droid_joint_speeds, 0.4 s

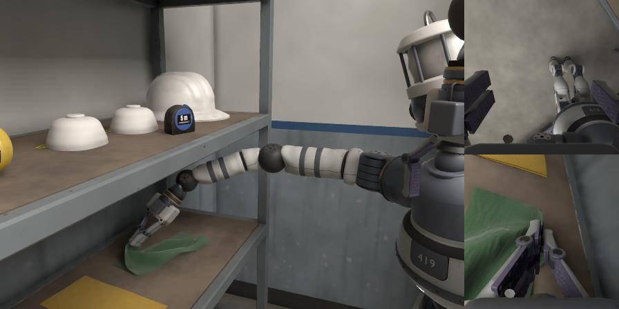R joints 114 55 52 42 -28 -32 -85, 621 -540 806, 72 6 -69, 50 -74 46, 2. L joints 170 38 66 85 -44 -112 46, 339 220 1134, 0 0 -100, 0 -100 0, 120. Torso joints 404. Camera 749 501 1309, -38 -90 -23, -92 39 0

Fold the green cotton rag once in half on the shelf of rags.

[0.04, -0.06, -0.04, 0.08, -0.02, 0.23, 0.13, 1.00, 0.00, 0.00, 0.00, 0.00, 0.00, 0.00, 0.00, 0.00, 0.000]
